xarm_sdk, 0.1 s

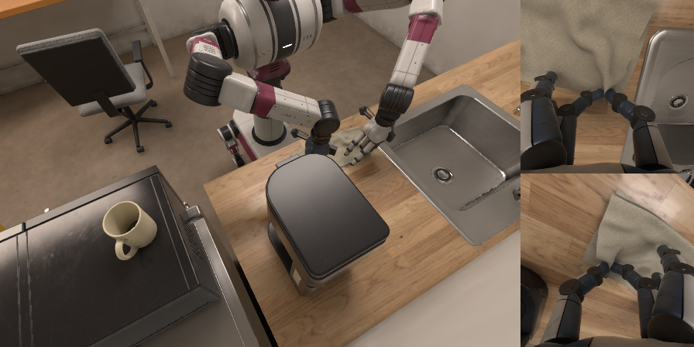R 521 -83 949, 0 -1 -100, -53 85 -1, 0, tips 0 -5 145, 23 78 145, 0 11 146, -23 78 145. L 562 124 950, 0 -1 -100, 4 100 -1, 0, tips 0 5 145, 23 -78 145, 0 -12 146, -23 -87 142. Camera 886 -437 1723, -47 20 -86, 46 88 -5
right.set_servo_cartesian([520.7, -82.6, 949.0, -179.5, 0.0, -148.0])
right.set_gripper_position(0)
right.move_thumb(0.0, -5.5, 144.9)
right.move_index(23.0, 77.9, 144.8)
right.move_middle(0.0, 11.4, 146.2)
right.move_ring(-23.0, 77.9, 144.8)
left.set_servo_cartesian([561.8, 123.8, 950.3, -179.7, 0.2, 177.9])
left.set_gripper_position(0)
left.move_thumb(0.0, 5.4, 144.8)
left.move_index(23.0, -77.9, 145.0)
left.move_middle(0.0, -11.6, 146.1)
left.move_ring(-23.0, -86.7, 141.5)

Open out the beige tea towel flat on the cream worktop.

right.set_servo_cartesian([520.7, -82.6, 940.1, -179.5, 0.0, -148.0])
right.move_thumb(0.0, 9.6, 136.8)
right.move_index(23.0, 78.8, 144.6)
right.move_middle(0.0, -12.8, 133.7)
right.move_ring(-23.0, 77.5, 145.0)
left.set_servo_cartesian([560.9, 123.4, 940.3, -179.7, 0.2, 177.9])
left.move_thumb(0.0, -9.9, 136.2)
left.move_index(23.0, -77.9, 144.9)
left.move_middle(0.0, 12.5, 134.5)
left.move_ring(-23.0, -88.0, 140.2)
